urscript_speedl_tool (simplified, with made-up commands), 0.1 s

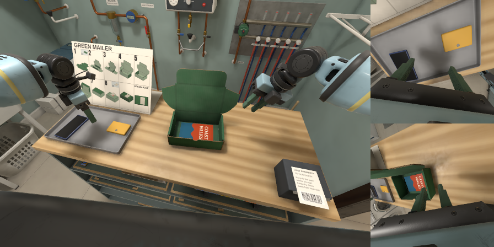R 239 378 416, -35 92 20, 92 38 -11, 29. L -404 448 449, 0 100 0, 71 0 -71, 86. Base. Head 6 49. Camera 1414, 0 75 66, 100 0 0

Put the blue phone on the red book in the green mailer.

right: speedl(in_tool([0.000, 0.000, 0.000, 0.00, 0.00, 0.00]), a=5)
right: rq_move(189)
left: speedl(in_tool([-0.149, -0.236, 0.023, 0.07, -0.03, -1.01]), a=5)
left: rq_move(55)
set_base([0.000, 0.000, 0.00])
set_head([0.00, 0.00])
